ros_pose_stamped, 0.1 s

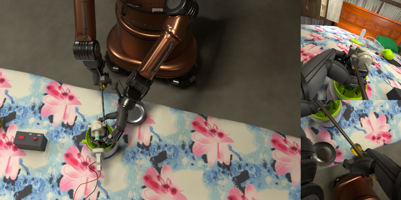R 577 -19 135, -26 69 -67, 24 -63 -74, 0, tips 29 46 96, 17 34 55, 5 33 55, -7 29 51. L 773 -5 139, 55 -76 -34, -81 -59 -1, 56, tips 13 -4 105, 17 -72 106, 3 -73 105, -10 -76 102. Camera 1172 264 1273, -44 -11 -89, -25 97 1
right_pose: {position: {x: 0.5775, y: -0.0191, z: 0.1349}, orientation: {x: -0.899, y: -0.167, z: 0.072, w: 0.398}}
right_gripper: {position: 0.0000}
right_thumb: {thumb_x: 0.0288, thumb_y: 0.0459, thumb_z: 0.0963}
right_index: {index_x: 0.0171, index_y: 0.0336, index_z: 0.0551}
right_middle: {middle_x: 0.0052, middle_y: 0.0332, middle_z: 0.0551}
right_ring: {ring_x: -0.0073, ring_y: 0.0288, ring_z: 0.0507}
left_pose: {position: {x: 0.7734, y: -0.0048, z: 0.1385}, orientation: {x: 0.729, y: -0.374, z: 0.511, w: 0.258}}
left_gripper: {position: 0.0558}
left_thumb: {thumb_x: 0.0129, thumb_y: -0.0041, thumb_z: 0.1046}
left_index: {index_x: 0.0170, index_y: -0.0724, index_z: 0.1057}
left_middle: {middle_x: 0.0034, middle_y: -0.0728, middle_z: 0.1055}
left_ring: {ring_x: -0.0104, ring_y: -0.0757, ring_z: 0.1022}

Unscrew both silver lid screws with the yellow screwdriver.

right_pose: {position: {x: 0.5802, y: -0.0233, z: 0.1304}, orientation: {x: -0.924, y: -0.171, z: 0.066, w: 0.337}}
right_thumb: {thumb_x: 0.0288, thumb_y: 0.0479, thumb_z: 0.0961}
right_index: {index_x: 0.0180, index_y: 0.0362, index_z: 0.0501}
right_middle: {middle_x: 0.0057, middle_y: 0.0352, middle_z: 0.0495}
right_ring: {ring_x: -0.0076, ring_y: 0.0326, ring_z: 0.0481}
left_pose: {position: {x: 0.7726, y: -0.0058, z: 0.1377}, orientation: {x: 0.730, y: -0.373, z: 0.511, w: 0.259}}
left_gripper: {position: 0.0408}
left_thumb: {thumb_x: 0.0147, thumb_y: -0.0357, thumb_z: 0.0996}
left_index: {index_x: 0.0166, index_y: -0.0500, index_z: 0.1027}
left_middle: {middle_x: 0.0037, middle_y: -0.0614, middle_z: 0.1035}
left_ring: {ring_x: -0.0104, ring_y: -0.0719, ring_z: 0.1027}
